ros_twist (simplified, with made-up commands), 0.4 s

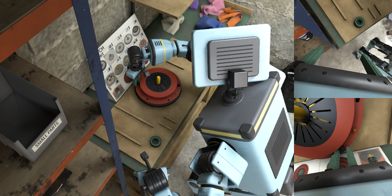R 642 -16 72, 0 0 -100, -1 100 0, 21. L 289 398 154, 33 -35 -88, -72 -70 0, 110. Base. Camera 89 724 1237, 31 -48 -82, -84 -55 0

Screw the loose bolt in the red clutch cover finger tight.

right_twist: {linear: {x: 0.000, y: 0.001, z: 0.000}, angular: {x: 0.00, y: 0.00, z: 0.48}}
right_gripper: {position: 0.021}
left_twist: {linear: {x: 0.000, y: 0.000, z: 0.000}, angular: {x: 0.00, y: 0.00, z: 0.00}}
left_gripper: {position: 0.110}
cmd_vel: {linear: {x: 0.000, y: 0.000}, angular: {z: 0.000}}
